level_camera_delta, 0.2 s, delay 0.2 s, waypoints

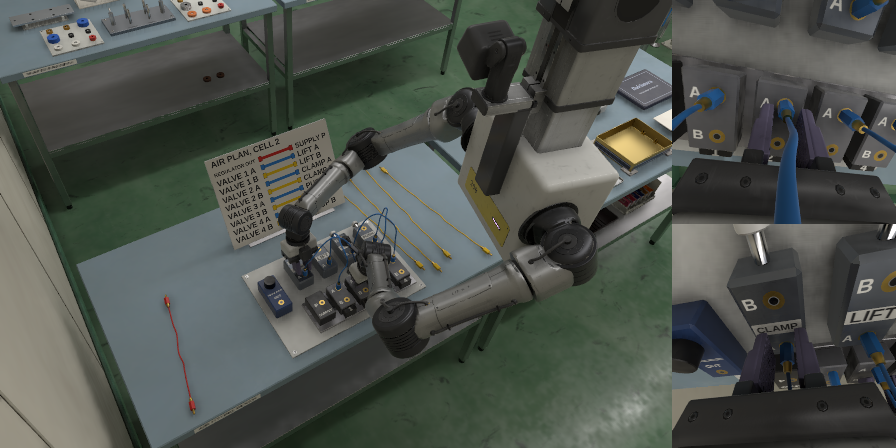R -41 1353 1002, 11 97 -21, 84 2 54, 24. L 134 1354 963, -14 96 24, 84 -1 54, 24. Base. Camera 1422, 3 76 65, 100 -4 0

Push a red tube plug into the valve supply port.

R482437529499500500514 L516436475501500501514 B500500500
